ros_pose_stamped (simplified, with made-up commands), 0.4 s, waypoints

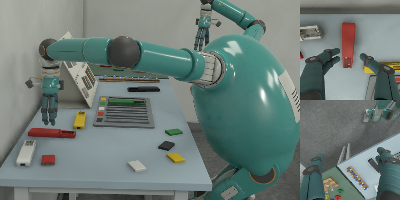R 283 -420 230, 0 0 -100, 0 100 0, 126, tips 0 -75 146, 12 74 147, -12 74 147. L 518 474 64, 0 -1 -100, 42 -91 1, 48, tips 0 33 146, 12 -32 147, -12 -32 147. Base. Camera -308 1510 537, 39 -87 -29, -90 -42 6
right_pose: {position: {x: 0.2830, y: -0.4205, z: 0.2297}, orientation: {x: 0.000, y: 1.000, z: -0.001, w: 0.001}}
right_gripper: {position: 0.1261}
right_thumb: {thumb_x: 0.0000, thumb_y: -0.0749, thumb_z: 0.1456}
right_index: {index_x: 0.0115, index_y: 0.0736, index_z: 0.1467}
right_middle: {middle_x: -0.0115, middle_y: 0.0736, middle_z: 0.1467}
left_pose: {position: {x: 0.5184, y: 0.4742, z: 0.0643}, orientation: {x: 0.976, y: 0.218, z: -0.003, w: 0.004}}
left_gripper: {position: 0.0482}
left_thumb: {thumb_x: 0.0000, thumb_y: 0.0331, thumb_z: 0.1456}
left_index: {index_x: 0.0115, index_y: -0.0322, index_z: 0.1466}
left_middle: {middle_x: -0.0115, middle_y: -0.0322, middle_z: 0.1466}
base: {forward: 0.0000, left: 0.0000, turn_left: 0.000}

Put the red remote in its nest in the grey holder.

right_pose: {position: {x: 0.2830, y: -0.4206, z: 0.2296}, orientation: {x: 0.000, y: 1.000, z: -0.001, w: 0.000}}
left_pose: {position: {x: 0.5191, y: 0.4820, z: 0.0222}, orientation: {x: 0.976, y: 0.218, z: 0.001, w: 0.000}}
left_gripper: {position: 0.0483}
left_thumb: {thumb_x: 0.0000, thumb_y: 0.0332, thumb_z: 0.1456}
left_index: {index_x: 0.0115, index_y: -0.0320, index_z: 0.1467}
left_middle: {middle_x: -0.0115, middle_y: -0.0321, middle_z: 0.1466}
